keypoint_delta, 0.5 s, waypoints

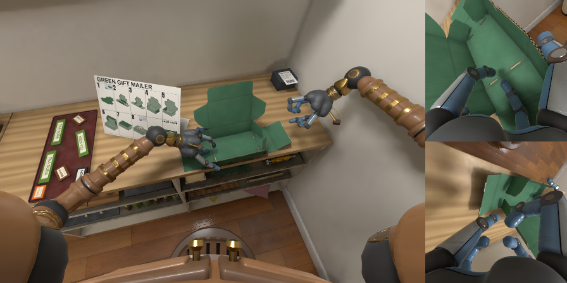R 377 689 560, -60 80 -7, -78 -56 27, 15, tips 0 0 178, 35 0 133, 0 34 132, -34 0 132. L -10 780 464, 74 64 20, 27 -1 -96, 195, tips 0 117 175, 14 0 179, 13 -99 182, -27 1 174. Base. Head 1 57. Camera 823, 0 84 54, 100 0 0

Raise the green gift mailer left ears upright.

R500500500496498502503503499i500499500m500500500r500500500 L499505499495499519506500481t500494503i500500500m499516503r485495506 B500500500
